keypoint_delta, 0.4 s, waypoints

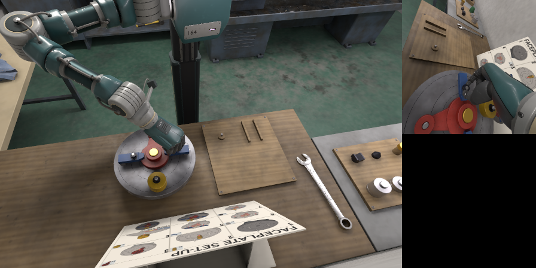R -75 626 391, 0 100 0, 95 0 -31, 5, tips 15 33 124, 16 61 125, 6 45 63, -10 42 56, -22 41 51. Base. Camera 734, 2 82 58, 100 -2 0

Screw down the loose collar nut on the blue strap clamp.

R500500499512501510490501494t501510497i501491497m500500500r500500500l501500500
